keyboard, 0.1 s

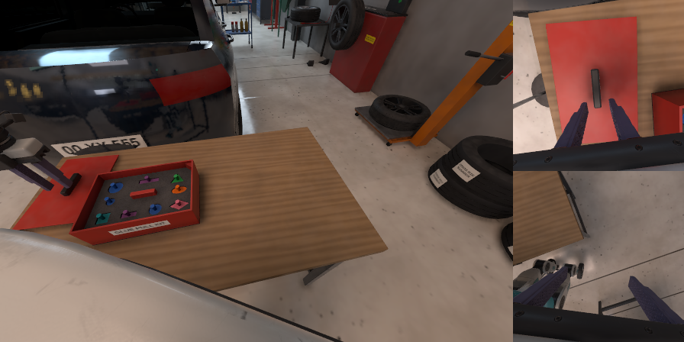R 442 187 65, 0 100 0, 96 0 -29, 128. L -648 458 336, 0 100 0, 98 0 21, 44. Base. Head 17 49. Camera 520, 0 76 65, 100 0 0

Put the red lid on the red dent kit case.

L> a1 f2 e1
